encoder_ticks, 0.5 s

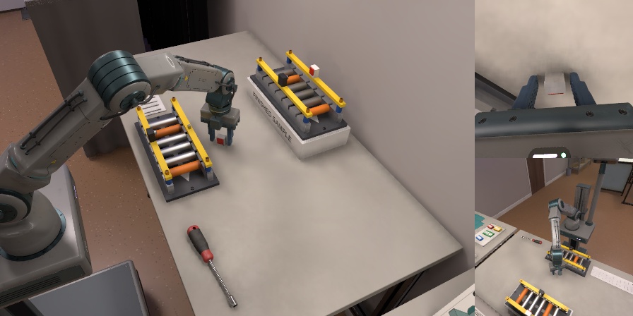R joints 10 48 35 85 -31 56 -12, 632 122 20, 0 0 -100, 72 -70 0, 48. Torso joints 478. Base. Camera 313 -698 843, 29 63 -72, 91 -41 1
2163,2595,2447,3019,1696,2690,1906,48,478,0,0,2048

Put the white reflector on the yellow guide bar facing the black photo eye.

2164,2594,2448,3020,1697,2688,1905,0,478,0,0,2048
